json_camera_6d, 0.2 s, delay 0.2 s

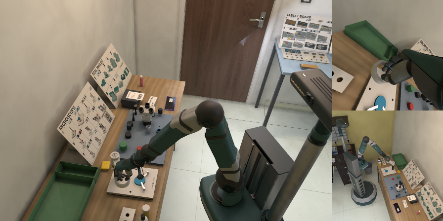R -197 318 1364, -5 75 66, -96 -21 17, 6, tips 15 36 124, 24 58 125, 6 57 125. Base. Camera 1321, 4 -75 -66
{"arm": {"position": [-0.197, 0.318, 1.364], "rotation": [-0.265, 0.628, -0.732, -0.963, -0.212, 0.167], "gripper": 0.006, "thumb": [0.015, 0.036, 0.124], "index": [0.024, 0.058, 0.125], "middle": [0.006, 0.057, 0.125]}, "base": [0.000, 0.000, 0.000]}

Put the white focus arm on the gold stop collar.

{"arm": {"position": [-0.148, 0.288, 1.403], "rotation": [-0.391, 0.597, -0.700, -0.919, -0.286, 0.269], "gripper": 0.008, "thumb": [0.015, 0.035, 0.124], "index": [0.024, 0.058, 0.125], "middle": [0.006, 0.059, 0.125]}, "base": [0.000, 0.000, 0.001]}
